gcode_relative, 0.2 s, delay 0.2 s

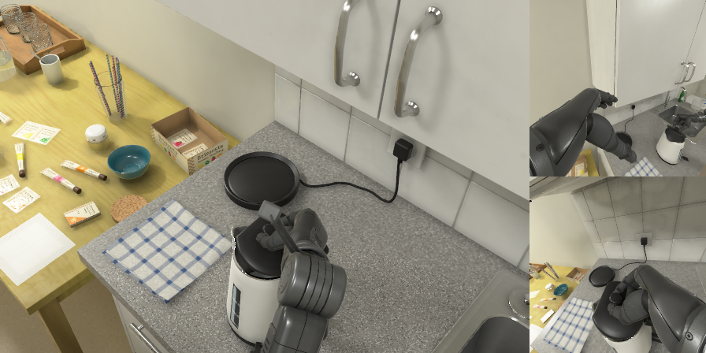R 508 -276 249, -4 76 -65, 100 5 0, 7, tips 16 30 124, 17 59 125, 6 44 67, -10 40 59, -21 40 54. L 468 213 562, 8 -73 -67, -92 20 -33, 96, tips 15 12 123, 21 -106 124, 4 -106 125, -13 -107 122, -28 -104 102. Camera 92 -672 945, 51 50 -70, 70 -71 0

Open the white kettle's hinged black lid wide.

T1 G91 G1 X0.9 Y-18.6 Z7.2 A4.4 B0.1 C-0.1 S0.0
T1 M100 (thumb) 0.2 1.4 -0.5
T1 M100 (ring) 0.1 0.8 -1.1
T1 M100 (little) -0.2 0.3 -1.0
T2 G91 G1 X0.0 Y-0.1 Z0.0
